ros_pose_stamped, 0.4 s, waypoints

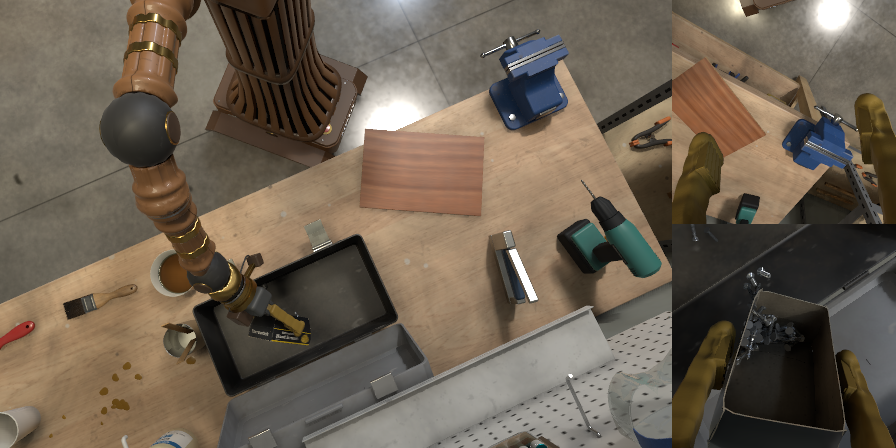R 388 -736 211, 67 -27 -69, 74 21 64, 72. L 431 -25 422, 0 0 -100, 0 100 0, 100. Camera 460 -612 1208, -4 10 -99, 93 36 0
right_pose: {position: {x: 0.3884, y: -0.7358, z: 0.2108}, orientation: {x: 0.614, y: 0.685, z: 0.135, w: 0.367}}
right_gripper: {position: 0.0717}
left_pose: {position: {x: 0.4305, y: -0.0247, z: 0.4223}, orientation: {x: 0.000, y: -1.000, z: -0.002, w: 0.001}}
left_gripper: {position: 0.1000}

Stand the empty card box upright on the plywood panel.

right_pose: {position: {x: 0.3828, y: -0.7302, z: 0.2140}, orientation: {x: 0.572, y: 0.682, z: 0.142, w: 0.432}}
right_gripper: {position: 0.0623}
left_pose: {position: {x: 0.4303, y: -0.0237, z: 0.4223}, orientation: {x: 0.000, y: -1.000, z: -0.001, w: 0.000}}
